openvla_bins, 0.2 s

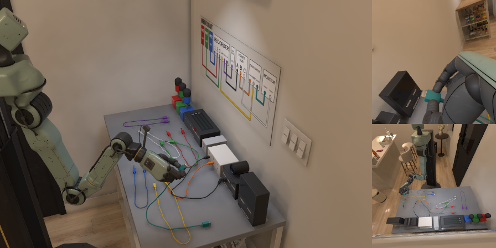R -13 183 1362, 78 27 56, 38 52 -77, 6, tips 23 38 128, 24 72 131, 8 54 76, -13 52 67. Base. Camera 1894, -1 -85 -52

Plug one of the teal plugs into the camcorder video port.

140 140 143 120 121 142 0 128 128 128 128 128 128 128 128 128 128 128 128 128 128 128
